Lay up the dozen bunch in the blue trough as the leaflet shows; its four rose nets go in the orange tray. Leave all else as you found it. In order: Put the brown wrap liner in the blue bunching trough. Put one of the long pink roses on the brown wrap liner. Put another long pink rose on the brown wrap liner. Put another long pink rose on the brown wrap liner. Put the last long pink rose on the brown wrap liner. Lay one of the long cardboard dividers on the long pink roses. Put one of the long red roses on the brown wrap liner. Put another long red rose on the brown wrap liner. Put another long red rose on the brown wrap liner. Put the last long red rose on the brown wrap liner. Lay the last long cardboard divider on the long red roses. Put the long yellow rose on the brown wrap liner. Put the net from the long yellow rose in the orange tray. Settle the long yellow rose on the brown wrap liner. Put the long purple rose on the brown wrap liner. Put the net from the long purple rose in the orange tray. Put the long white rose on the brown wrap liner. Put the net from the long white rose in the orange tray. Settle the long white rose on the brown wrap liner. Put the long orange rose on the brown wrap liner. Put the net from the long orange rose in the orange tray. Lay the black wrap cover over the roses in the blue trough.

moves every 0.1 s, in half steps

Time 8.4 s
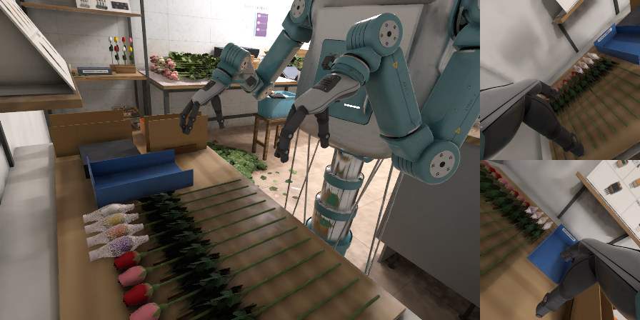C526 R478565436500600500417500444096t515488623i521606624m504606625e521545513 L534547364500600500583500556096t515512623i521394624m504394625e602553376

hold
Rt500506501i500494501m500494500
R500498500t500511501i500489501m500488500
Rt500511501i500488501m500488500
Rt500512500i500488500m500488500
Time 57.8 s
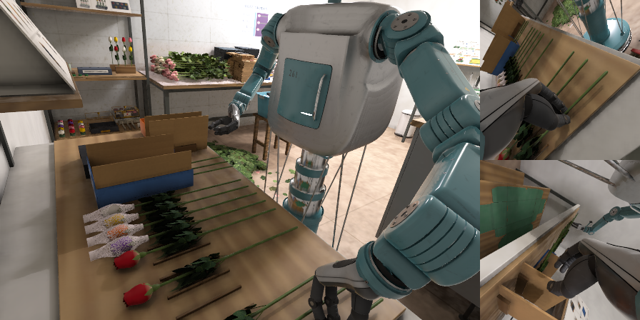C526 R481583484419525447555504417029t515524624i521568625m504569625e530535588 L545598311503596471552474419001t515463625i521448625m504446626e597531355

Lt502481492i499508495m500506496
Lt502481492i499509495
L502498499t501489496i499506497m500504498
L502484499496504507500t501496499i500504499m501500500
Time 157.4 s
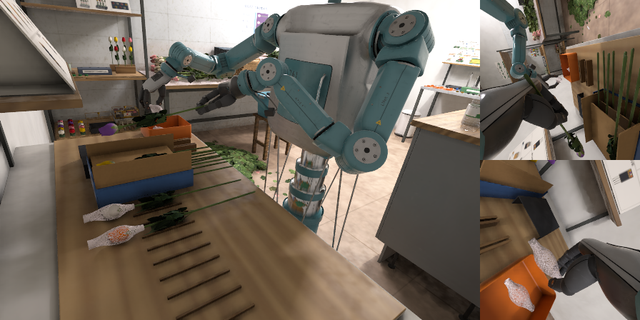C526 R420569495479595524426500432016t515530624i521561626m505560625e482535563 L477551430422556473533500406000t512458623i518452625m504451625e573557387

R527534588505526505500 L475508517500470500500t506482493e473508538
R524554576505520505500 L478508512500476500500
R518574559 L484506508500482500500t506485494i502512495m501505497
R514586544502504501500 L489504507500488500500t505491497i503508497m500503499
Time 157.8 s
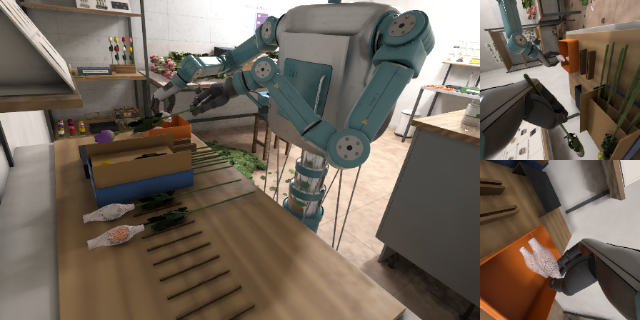C526 R426582513480593530417500444016t515530624i521561626m505560625e491531574 L472553432429556458550500414000t512458623i518451625m504451625e568559395

R509584527 Lt505492498i503507498
R501570510
R481546491 L499500498498500501500t503493498
R464522474 Lt503492498
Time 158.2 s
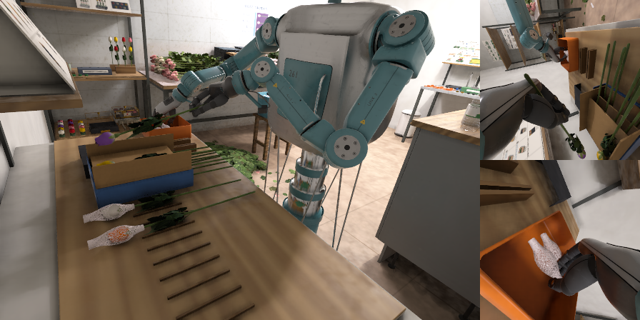C526 R424595513480593530417500445016t515530624i521561626m505560625e494537573 L472553432429556457552499414000t513459624i522453625m504451625e567559396

R464508474
R474502480
R487500489 Lt503491497i498506498
hold
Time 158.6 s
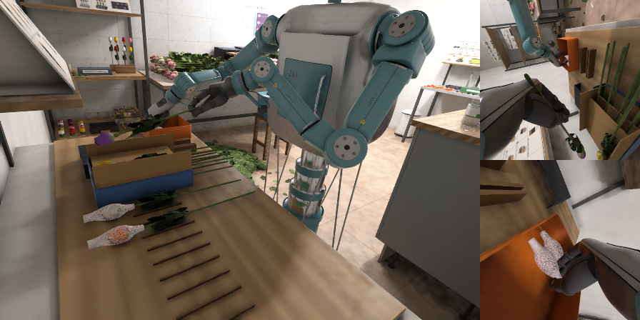C526 R419595510480593530417500445016t515530624i521561626m505560625e492541567 L472553432429556457552499414000t513458624i521452625m504451625e567559396

hold
R500500500
Rt501508498i500494498 L500504500
Rt500503500i500498500m500499500 L496522493502502499500
R500502500t500499500i500501500m500501500 L493540487501502498500
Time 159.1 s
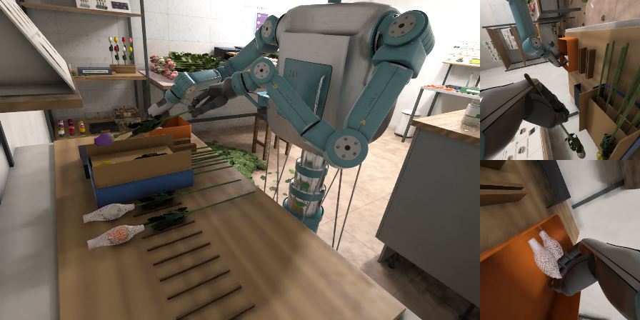C526 R419596510480593530417500444016t515529625i521562626m505560625e492541567 L471555432429556458551500414000t513458624i521452625m504451625e568560396

R500500500t500499500i500501500m500502500 L493550487501502498500
R500496500t500498500i500502500m500502500 L494552491
R500480500t500498500i500503500m500503500 L498542492502502499500
R500462500t500495500i500507500m500507500 L502530491501502498500
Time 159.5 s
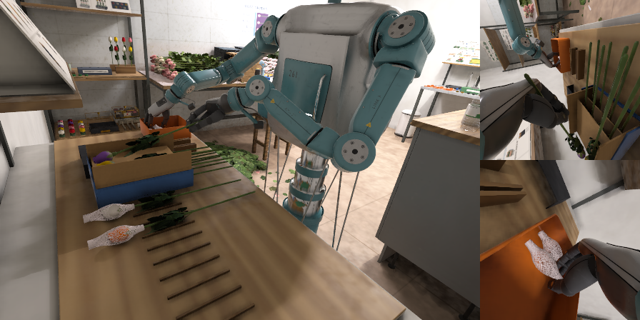C526 R419595510480593530417500445020t515527625i521564626m505562625e491541567 L470564430429558459550500414000t513458624i521452625m504451625e572561394

R500442500t500497500 L505522495504500493500
R500430500t500499500i500503500 L505520497509498485500
R500432500 L504524499512498476500
R500442500e484470508 L503528497515496471500t503495499i500502499m501500499
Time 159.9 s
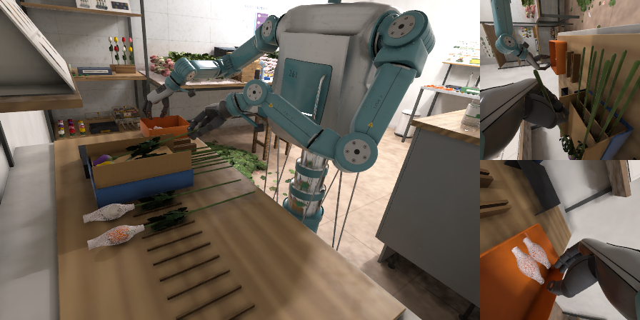C526 R419581510479593530417500444029t515524625i521569626m505569625e489535570 L472571429436567462551500414000t513458624i521452625m504451625e572560393

R498460501 L503530497517496471500
R499474502 L503532497519496470500t503494498
R500486500 L503528497516498475500t502493498i499505498m500502499
L502522499513498480500t502493498
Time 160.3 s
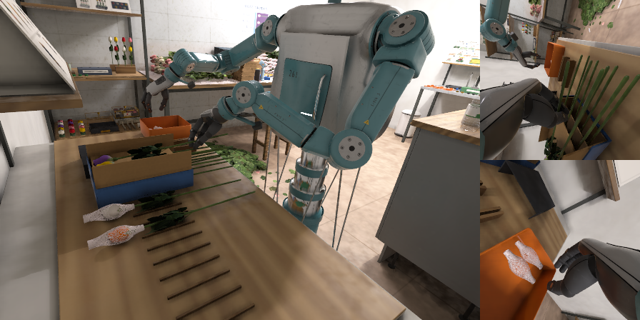C526 R419574510480593530417500444029t515525625i521569626m505569625e487531571 L473577428451581469553500415000t514457624i521450625m504450625e568559394

R500500500 L502518499509498485500t502492497i499506497m500503498
L501512498506498490500i499506498
L499506498t503497499i500502499m500499499
L498502501t502506500i500494500m500493500
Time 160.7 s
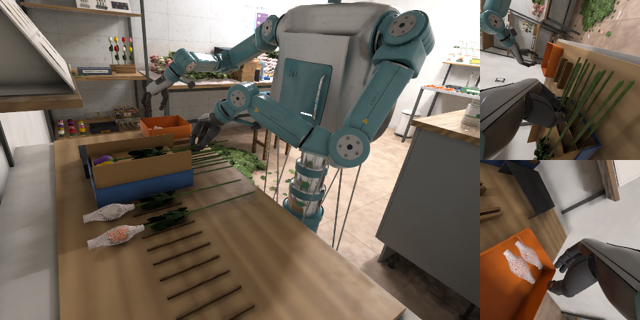C526 R419574510480593530417500444029t515525625i521569626m505569625e487532571 L473581428459588474554500416000t513457624i521449626m504449625e567558394

Lt502512501i500493499m500490501
Li500489500m500490501
hold
Lt500503500
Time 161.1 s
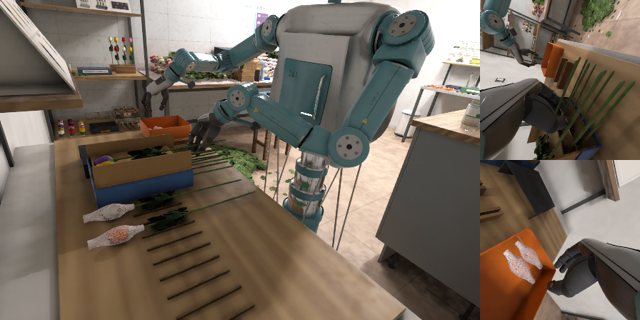C526 R419574510480593530417500444029t515525625i521569626m505569625e487532571 L473581428459588474554500416014t515468624i521439625m504438626e567558394

hold
R500496494499498498500m500501500 L499498502
R501488473497492497500 L496492507
R501476450497486497500t500499500i500501500m500501500 L494478510499500498500
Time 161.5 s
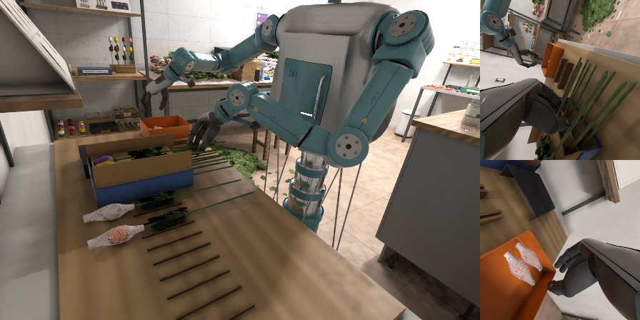C526 R419574509480593530418500443029t515525625i521569626m505569625e486532570 L473580429459588474554500416016t515468624i521438625m504438626e566558394

R501466425497478495500 L498454501501500496500e475474478
R503458408494474493500t500498500i500502500m500502500 L508440483504500493500t500502500i500499500m500499500e476462457
R503454402494472493500 L518460458512500482500e488458439
R504452404494470493500t500498500 L525488438518498473500t500502500i500498500m500498500e501464442
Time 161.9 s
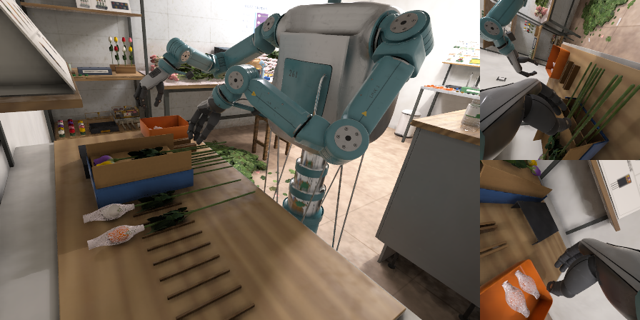C526 R420565489479595522430502429032t515523625i521571626m505571626e479535558 L475571426465591477554500416018t515470624i521437625m504437626e562551387

R502452404494470491500i500501500m500501500 L526506427519498468500
R502450404494470491500t500498500i500502500m500502500 L527520429517500471500t500501500i500498500m500498500
R502448404494470491500 L528540435514500476500t500501500i500499500
R500448405494472493500t500498500 L526556443512498482500
